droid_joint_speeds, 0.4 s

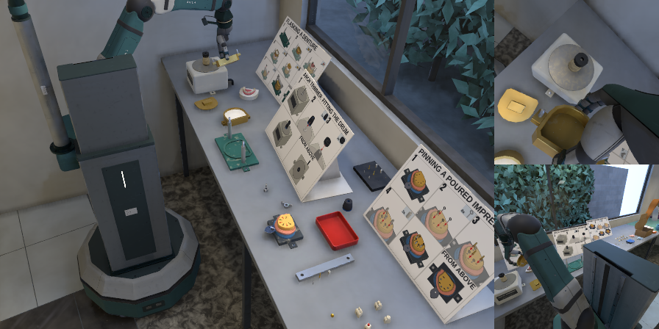R joints 73 30 76 70 -66, 195 -527 987, -58 2 -81, 80 -14 -58, 74, tips 14 4 125, 21 93 126, 5 93 125. Torso joints 527. Base. Camera -1490 38 1940, 70 -28 -66, -36 -93 0

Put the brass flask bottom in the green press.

[0.00, -0.02, 0.04, 0.21, -0.57, 0.38, 0.004, 0.001, 0.000, 0.000, 0.000, 0.000, 0.000, 0.000, 0.000, 0.000, 0.000, 0.000, 0.000]
